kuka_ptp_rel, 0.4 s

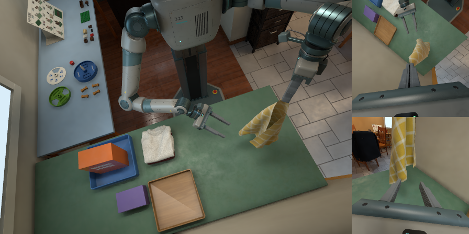R joints 23 31 -56 121 19 -43 20, 550 36 241, 57 70 -43, 77 -63 0, 64. L joints 99 44 -67 107 96 -100 -67, 604 206 604, 25 -17 -95, -71 63 -30, 2. Torso joints 898. Base. Camera 843 -139 1244, -40 -6 -91, 23 96 -16

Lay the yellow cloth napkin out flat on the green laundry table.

R: PTP_REL {A1 2.19, A2 -4.08, A3 -0.79, A4 -6.66, A5 0.30, A6 4.78, A7 -1.74}
R: GRIP(40.2)
L: PTP_REL {A1 0.03, A2 0.03, A3 0.02, A4 0.09, A5 0.03, A6 -0.01, A7 0.06}
L: GRIP(4.0)
